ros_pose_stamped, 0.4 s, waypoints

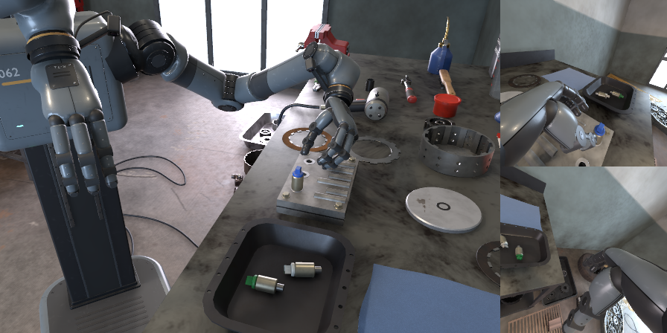R 494 33 254, 0 0 -100, 100 0 0, 96, tips 17 -13 122, 29 106 124, 6 107 125, -18 107 121. L 410 465 109, 11 -70 -71, -99 -10 -5, 43, tips 17 -17 123, 26 -77 124, 6 -77 125, -13 -40 66. Camera 1045 9 556, -77 37 -53, 43 90 0
right_pose: {position: {x: 0.4939, y: 0.0335, z: 0.2539}, orientation: {x: -0.707, y: -0.707, z: 0.000, w: 0.000}}
right_gripper: {position: 0.0960}
right_thumb: {thumb_x: 0.0168, thumb_y: -0.0127, thumb_z: 0.1219}
right_index: {index_x: 0.0291, index_y: 0.1059, index_z: 0.1235}
right_middle: {middle_x: 0.0056, middle_y: 0.1070, middle_z: 0.1246}
right_ring: {ring_x: -0.0180, ring_y: 0.1068, ring_z: 0.1211}
left_pose: {position: {x: 0.4099, y: 0.4650, z: 0.1090}, orientation: {x: 0.678, y: -0.627, z: 0.301, w: 0.238}}
left_gripper: {position: 0.0433}
left_thumb: {thumb_x: 0.0169, thumb_y: -0.0168, thumb_z: 0.1234}
left_index: {index_x: 0.0262, index_y: -0.0766, index_z: 0.1244}
left_middle: {middle_x: 0.0056, middle_y: -0.0767, middle_z: 0.1247}
left_ring: {ring_x: -0.0131, ring_y: -0.0403, ring_z: 0.0664}

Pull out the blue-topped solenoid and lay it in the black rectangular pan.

right_pose: {position: {x: 0.4941, y: 0.0332, z: 0.2538}, orientation: {x: -0.707, y: -0.707, z: 0.000, w: 0.000}}
left_pose: {position: {x: 0.4037, y: 0.4715, z: 0.0958}, orientation: {x: 0.684, y: -0.597, z: 0.317, w: 0.275}}
left_gripper: {position: 0.0435}
left_index: {index_x: 0.0259, index_y: -0.0766, index_z: 0.1244}
left_ring: {ring_x: -0.0133, ring_y: -0.0403, ring_z: 0.0658}
